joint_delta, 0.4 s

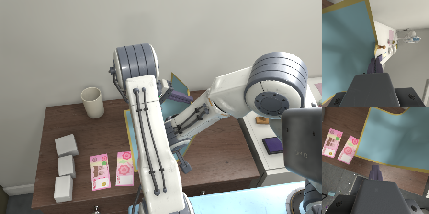R joints -58 31 120 -48 23 85, 564 137 134, 36 3 -93, 27 -96 7, 0. L joints 6 48 99 69 65 -54, 745 24 174, 5 -85 -53, 3 -53 85, 2. Torso joints 694. Camera 75 224 942, 64 -9 -76, -15 -99 0

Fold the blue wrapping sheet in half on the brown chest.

R522661416384430722500 L500500500501501499498
